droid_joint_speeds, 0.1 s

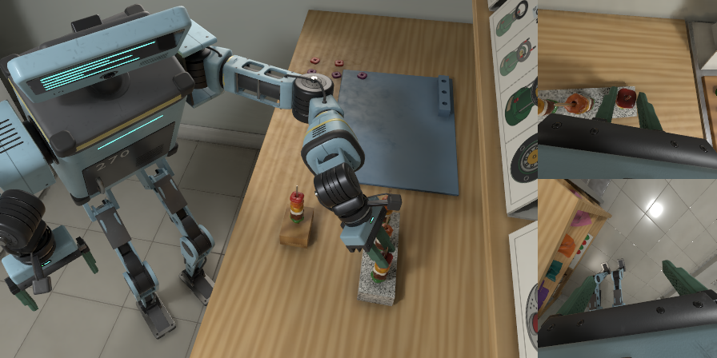R joints 4 133 39 113 128 -81 43, 431 -291 243, 0 0 -100, 0 -100 0, 110. L joints 119 28 -82 67 -124 81 63, 741 265 149, 53 24 -82, 41 -91 0, 33. Torso joints 382. Base. Camera 1048 -246 1055, -53 38 -76, 62 78 -4

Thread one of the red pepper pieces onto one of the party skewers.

[0.00, 0.00, 0.00, 0.00, 0.00, 0.00, 0.00, 0.00, 0.00, -0.02, 0.01, -0.05, 0.04, 0.01, -0.04, 0.56, 0.000, 0.000, 0.000, 0.00]
